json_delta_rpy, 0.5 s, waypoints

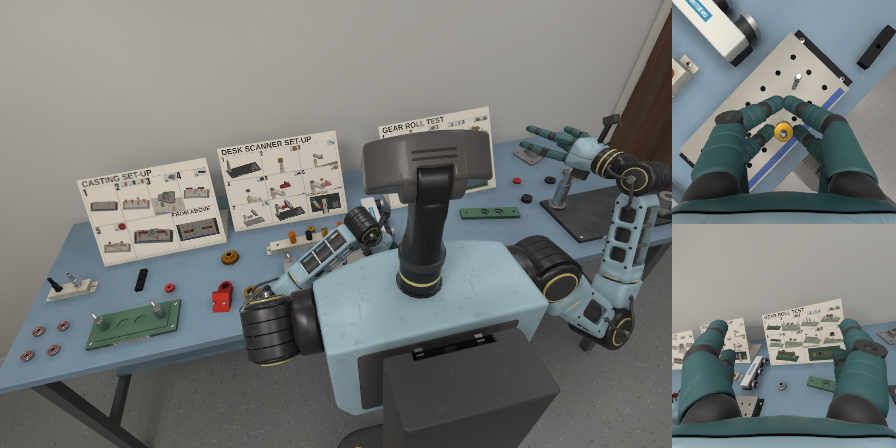R 394 -455 1268, 97 22 -7, 19 -94 -28, 112, tips 19 -66 131, 19 66 131, -19 66 131, -19 -66 131. L 423 -60 961, 34 -35 -87, -72 -69 -1, 0, tips 19 6 131, 19 -7 130, -19 -17 131, -19 17 131. Base. Camera -276 154 1740, 74 -9 -67, -20 -98 -9

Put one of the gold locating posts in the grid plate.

{"right": {"position": {"x": -0.1, "y": 0.7, "z": 0.4}, "rotation": {"roll": -0.1, "pitch": -0.1, "yaw": 0.0}}, "left": {"position": {"x": -15.5, "y": -19.4, "z": -30.7}, "rotation": {"roll": -0.3, "pitch": 0.2, "yaw": -1.2}, "thumb": {"thumb_x": 0.0, "thumb_y": -1.6, "thumb_z": -0.2}, "index": {"index_x": 0.0, "index_y": 3.4, "index_z": -1.5}, "middle": {"middle_x": 0.0, "middle_y": 5.5, "middle_z": -1.6}, "ring": {"ring_x": 0.0, "ring_y": -4.8, "ring_z": -1.6}}, "base": {"forward": -0.1, "left": -0.1, "turn_left": 0.0}}
